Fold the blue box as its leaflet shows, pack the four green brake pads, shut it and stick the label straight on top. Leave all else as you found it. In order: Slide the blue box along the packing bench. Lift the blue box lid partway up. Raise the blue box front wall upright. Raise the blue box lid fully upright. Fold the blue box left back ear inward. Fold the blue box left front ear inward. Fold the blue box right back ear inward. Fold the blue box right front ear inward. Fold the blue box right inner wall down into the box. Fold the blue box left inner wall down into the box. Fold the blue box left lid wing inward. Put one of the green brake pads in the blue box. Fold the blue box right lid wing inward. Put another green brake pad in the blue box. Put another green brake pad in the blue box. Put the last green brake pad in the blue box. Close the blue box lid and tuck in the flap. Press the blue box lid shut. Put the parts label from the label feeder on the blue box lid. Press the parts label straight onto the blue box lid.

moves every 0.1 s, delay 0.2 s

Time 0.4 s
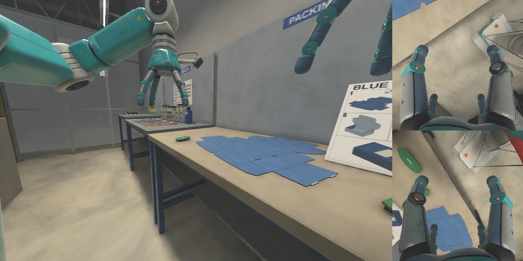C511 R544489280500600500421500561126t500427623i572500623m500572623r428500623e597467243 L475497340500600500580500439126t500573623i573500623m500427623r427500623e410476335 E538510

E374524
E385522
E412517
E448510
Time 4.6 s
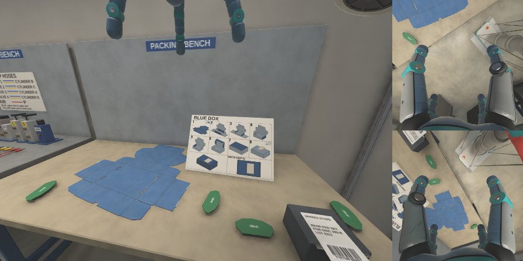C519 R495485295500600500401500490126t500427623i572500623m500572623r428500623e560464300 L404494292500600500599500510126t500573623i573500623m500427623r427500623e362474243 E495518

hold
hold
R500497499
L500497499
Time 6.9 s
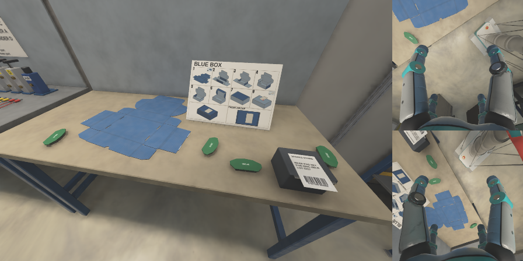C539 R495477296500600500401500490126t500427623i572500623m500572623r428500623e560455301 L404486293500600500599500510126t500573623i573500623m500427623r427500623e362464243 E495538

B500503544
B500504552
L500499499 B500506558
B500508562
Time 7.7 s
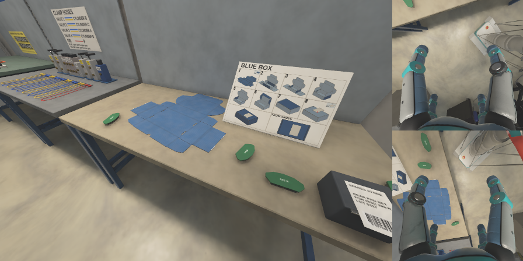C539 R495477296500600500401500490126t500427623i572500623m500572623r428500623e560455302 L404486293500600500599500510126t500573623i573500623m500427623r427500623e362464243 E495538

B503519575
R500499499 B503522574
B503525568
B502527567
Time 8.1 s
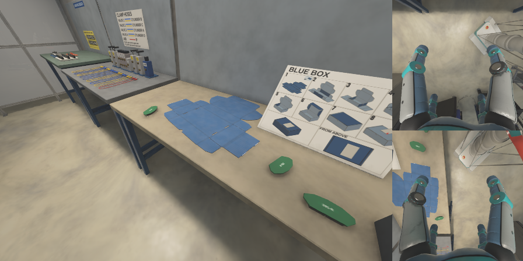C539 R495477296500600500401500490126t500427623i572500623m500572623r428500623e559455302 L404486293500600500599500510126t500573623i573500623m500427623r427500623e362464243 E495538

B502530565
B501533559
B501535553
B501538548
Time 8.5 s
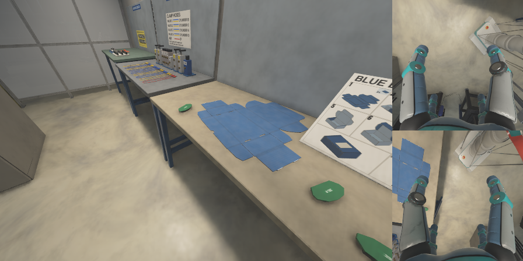C539 R495477296500600500401500490126t500427623i572500623m500572623r428500623e559455302 L404486293500600500599500510126t500573623i573500623m500427623r427500623e362464243 E495538

B501540541
B500542530
B499544521
L502498500 B498546520
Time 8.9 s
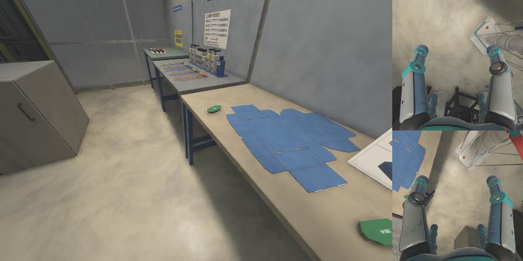C539 R495477296500600500401500490126t500427623i572500623m500572623r428500623e559455302 L404486293500600500599500510126t500573623i573500623m500427623r427500623e362464243 E495538

B498547516
B497548509
B497549501
R502498499 B499549499
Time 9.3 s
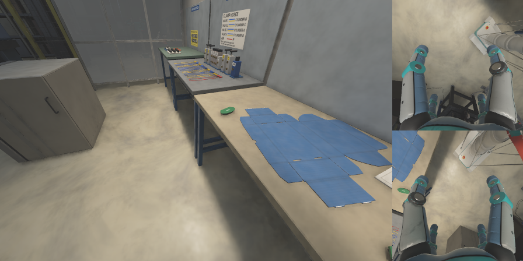C539 R495477296500600500401500490126t500427623i572500623m500572623r428500623e559455302 L404486293500600500599500510126t500573623i573500623m500427623r427500623e362464243 E495538

B506549497
R499499499 L499499500 B516550485
B525549480
B534548479
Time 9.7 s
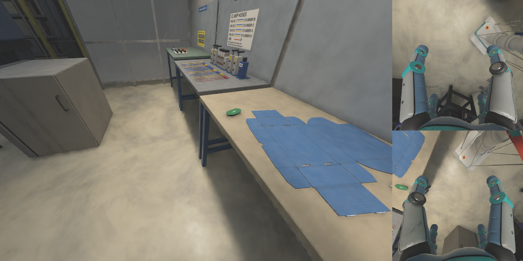C539 R495477296500600500401500490126t500427623i572500623m500572623r428500623e559455303 L404486293500600500599500510126t500573623i573500623m500427623r427500623e362464244 E495538

B541548479
B547547478
B554546478
B558545477
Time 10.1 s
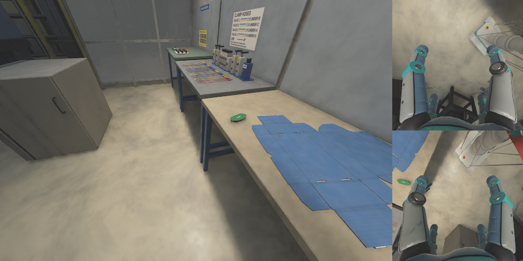C539 R495477296500600500401500490126t500427623i572500623m500572623r428500623e560455301 L404486293500600500599500510126t500573623i573500623m500427623r427500623e362464243 E495538

B561543477
B564542477
B564541477
L501498499 B563540477
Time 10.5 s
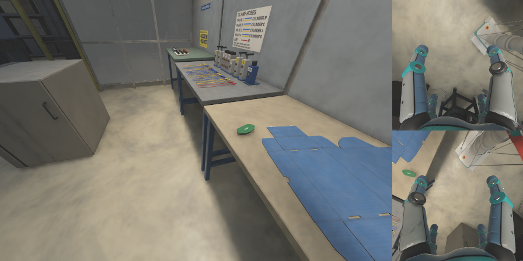C539 R495477296500600500401500490126t500427623i572500623m500572623r428500623e560455302 L404486293500600500599500510126t500573623i573500623m500427623r427500623e362464243 E495538

B560539477
B556538477
B551537477
B544536477
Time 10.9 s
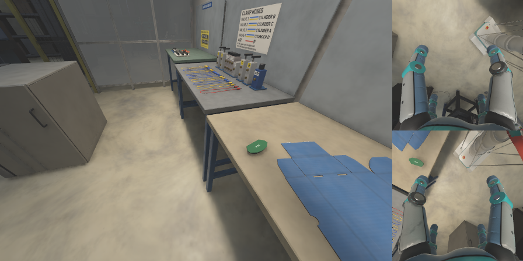C539 R495477296500600500401500490126t500427623i572500623m500572623r428500623e560455301 L404486293500600500599500510126t500573623i573500623m500427623r427500623e362464243 E495538

R501498497 B537536477
B529535476
B519535476
B509535476
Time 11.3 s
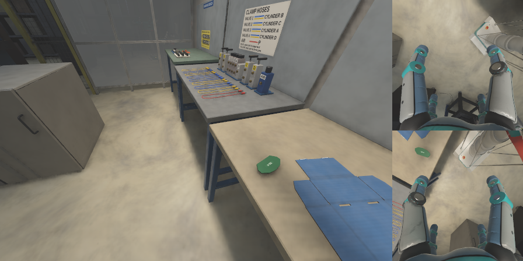C539 R495477296500600500401500490126t500427623i572500623m500572623r428500623e560455301 L404486293500600500599500510126t500573623i573500623m500427623r427500623e362464243 E495538

B501535475
B497535471
B496533480
B495532482
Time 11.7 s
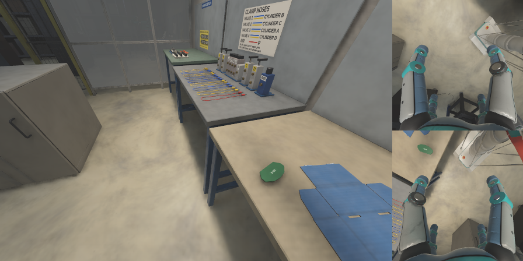C539 R495477296500600500401500490126t500427623i572500623m500572623r428500623e560455301 L404486293500600500599500510126t500573623i573500623m500427623r427500623e362464243 E495538

B495531472
B495530472
B495528464
B495527454
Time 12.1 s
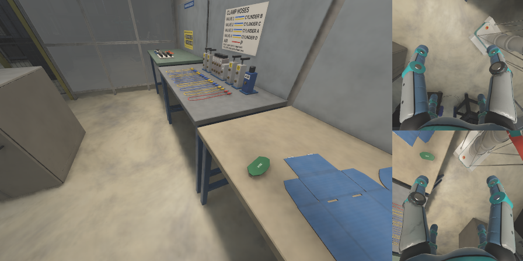C539 R495477296500600500401500490126t500427623i572500623m500572623r428500623e560455302 L404486293500600500599500510126t500573623i573500623m500427623r427500623e362464244 E495538

R501499500 L501499500 B495525450
B495524444
L501498500 B495522440
B496519437
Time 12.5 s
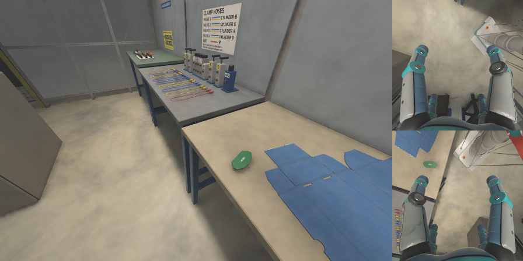C539 R495477296500600500401500490126t500427623i572500623m500572623r428500623e560455302 L404486293500600500599500510126t500573623i573500623m500427623r427500623e362464244 E495538

R500498499 B496517431
B496515423
L502499500 B497512423
B498510421
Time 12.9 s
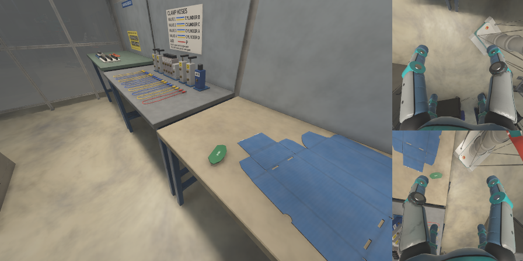C539 R495477296500600500401500490126t500427623i572500623m500572623r428500623e560455302 L404486293500600500599500510126t500573623i573500623m500427623r427500623e362464244 E495538

R500499500 B498507419
B499504417
L501498500 B500501418
B500499418
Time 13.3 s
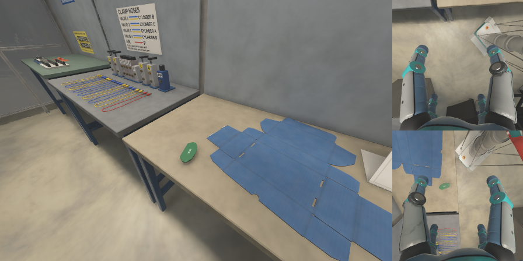C539 R495477296500600500401500490126t500427623i572500623m500572623r428500623e560455302 L404486293500600500599500510126t500573623i573500623m500427623r427500623e362464244 E495538

R500498499 B501496420
B502493422
B502491426
B502489430
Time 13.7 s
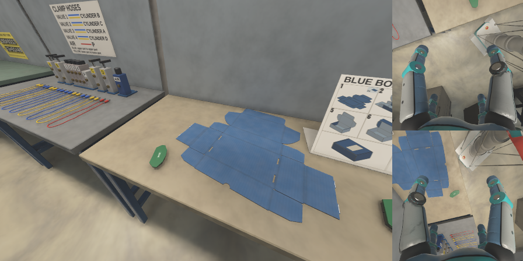C539 R495477296500600500401500490126t500427623i572500623m500572623r428500623e560455302 L404486293500600500599500510126t500573623i573500623m500427623r427500623e362464244 E495538

B502486435
B501484443
B500482452
B498480455
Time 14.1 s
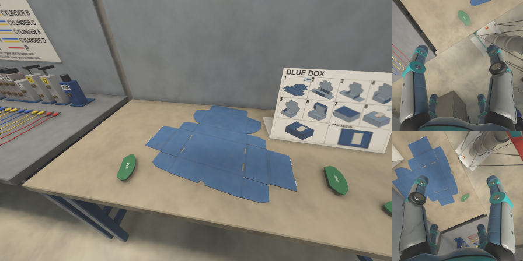C539 R496477296500600500401500490126t500427623i572500623m500572623r428500623e560455302 L404486293500600500599500510126t500573623i573500623m500427623r427500623e362464244 E495538

B497477462
B497476462
B496474467
B496473476
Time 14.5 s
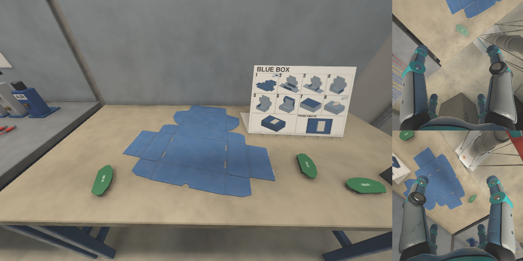C539 R495477296500600500401500490126t500427623i572500623m500572623r428500623e560455302 L404486293500600500599500510126t500573623i573500623m500427623r427500623e362464244 E495538

B496472476
L500498497 B497471484
hold
R500499499
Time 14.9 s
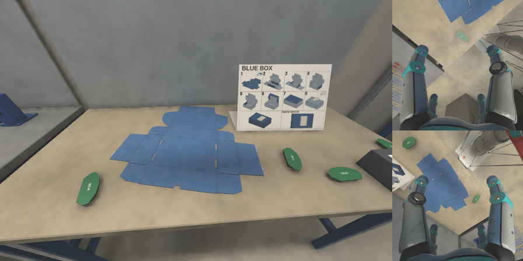C539 R496477296500600500401500490126t500427623i572500623m500572623r428500623e560455301 L404486293500600500599500510126t500573623i573500623m500427623r427500623e362464244 E495538

R499499499
L500499498
hold
L500498499
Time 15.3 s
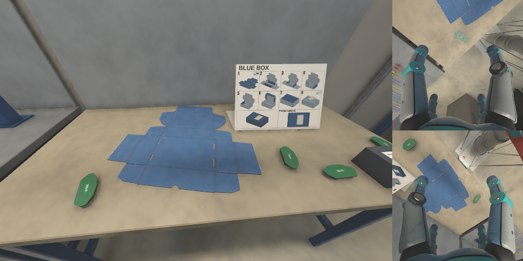C539 R495477296500600500401500490126t500427623i572500623m500572623r428500623e560455302 L404486293500600500599500510126t500573623i573500623m500427623r427500623e362464244 E495538

hold
hold
hold
hold
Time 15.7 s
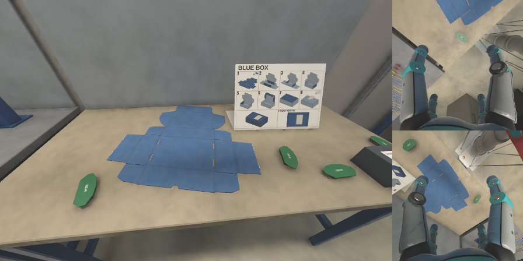C539 R495477296500600500401500490126t500427623i572500623m500572623r428500623e560455301 L404486293500600500599500510126t500573623i573500623m500427623r427500623e362464244 E495538

B500500500 E502504
E509521
E517541
E521550
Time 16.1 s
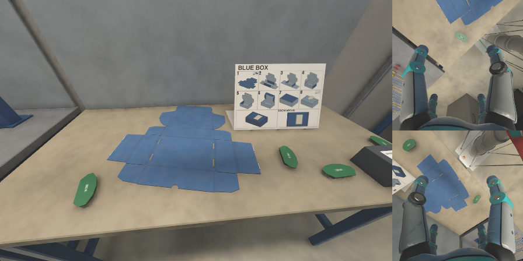C539 R495477296500600500400500490126t500427623i572500623m500572623r428500623e560455302 L404486293500600500599500510126t500573623i573500623m500427623r427500623e362464244 E495538

E516539
hold
hold
hold
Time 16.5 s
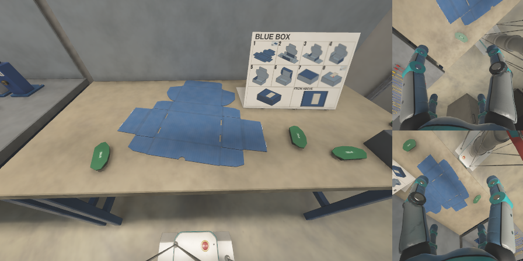C549 R501473298500600500400500498126t500427623i572500623m500572623r428500623e566451299 L410482302500600500600500503126t500573623i573500623m500427623r427500623e364460256 E499548

L500498498
hold
hold
hold
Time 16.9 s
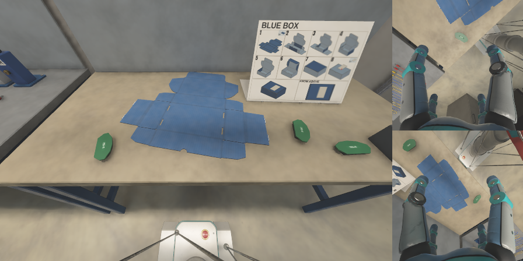C551 R501473299500600500400500499126t500427623i572500623m500572623r428500623e566450298 L410481303500600500600500501126t500573623i573500623m500427623r427500623e364460258 E500550

R500503499e500504500 L500503499e500504500
R500510499e500512500 L500510499e500511500
R500518499e500520500 L500518499e500519500
R500523499e500524501 L500523500e500523500
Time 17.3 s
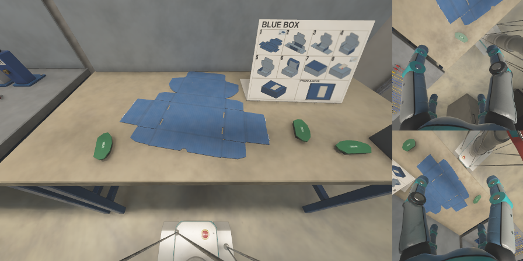C551 R501473299500600500400500499126t500427623i572500623m500572623r428500623e566450298 L410481303500600500600500501126t500573623i573500623m500427623r427500623e364459258 E500550

R500524499e501523501 L500524500e499522499
R500519499e500520501 L500519499e500520499
R500516499e500519500 L500516498e500519500
R500514499e499517500 L500514498e501519501
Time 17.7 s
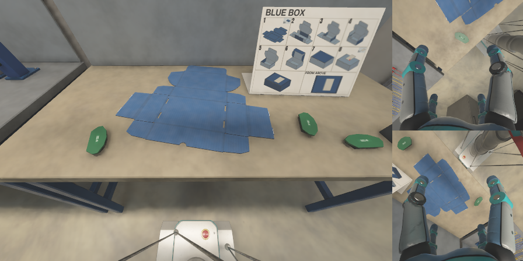C551 R501475299500600500400500499126t500427623i572500623m500572623r428500623e567451299 L410483303500600500600500501126t500573623i573500623m500427623r427500623e364459258 E500550

R500507499 L500508499
Re499504500 Le501505501
hold
hold
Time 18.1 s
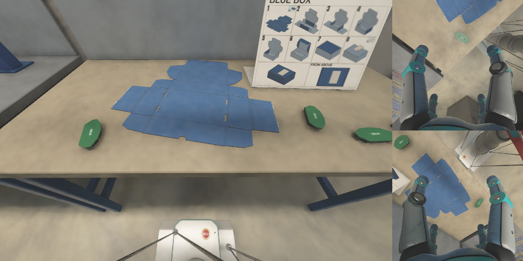C551 R501473299500600500400500499126t500427623i572500623m500572623r428500623e567451299 L410481303500600500600500501126t500573623i573500623m500427623r427500623e364460258 E500550

hold
hold
Li502500499r498500499
L500498499i508500496r492500496
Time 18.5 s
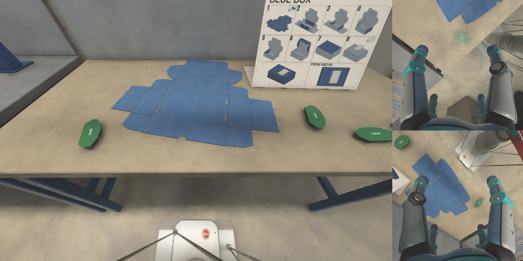C551 R501472299500600500400500499126t500427623i572500623m500572623r428500623e566450299 L410481303500600500600500501126t500573623i573500623m500427623r427500623e364459258 E500550

Li514500492r486500492
Li519500488r481500488
Li514500491r486500491
Li510500493r490500493
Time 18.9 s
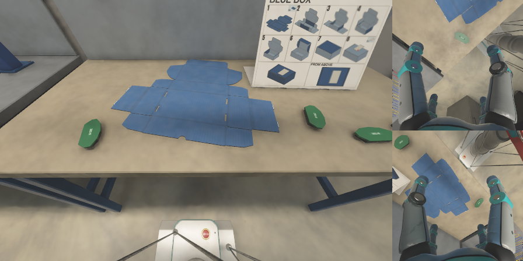C551 R501472299500600500400500499126t500427623i572500623m500572623r428500623e566450299 L410481303500600500600500501126t500573623i582500618m500427623r418500618e364459258 E500550

Li505500496r495500496
hold
Rt500501500i499500500m500499500r501500500 Lt500499500m500501500
R501507503500498500500t500509500i491500500m500491500r509500500e505500500 L504504497500504500500t500491500i501500499m500509500r499500499e499499499
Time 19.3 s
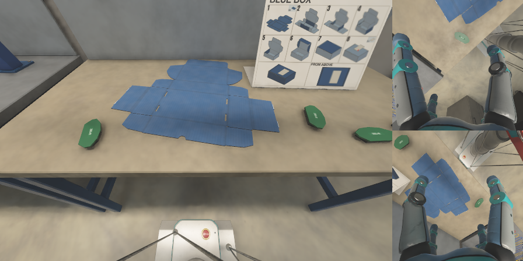C551 R501472299500600500400500499126t500427623i572500623m500572623r428500623e566450299 L410481303500600500600500501126t500573623i595500609m500427623r405500609e364459258 E500550

R501520509500496500500t500512500i488500500m500488500r512500500e511499500 L510512494500511500500t500488500m500512500e498498497
R502528513500495500500t500511499i489500499m500489499r511500499e513498500 L513517493500515500500t500489500m500511500e498498496
R501529513500494500500t500508499i490500499m500490499r510500499e512497499 L514519493500515500500t500492500m500511500e499498497
R500529513500494500500t500506500i489500500m500489500r511500500e509496499 L514519493500515500500t500494500m500511500e499498498
